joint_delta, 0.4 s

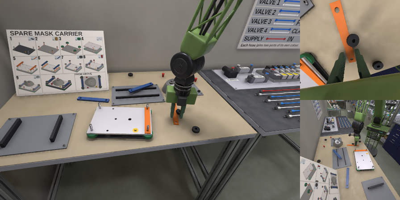R joints 3 39 124 1 17 50, 706 -29 12, 0 0 -100, -80 -59 0, 28. Torso joints 641. Base. Camera 500 435 446, 49 -65 -58, -77 -64 6

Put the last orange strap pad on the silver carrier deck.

R498510503501486501500 B500500500
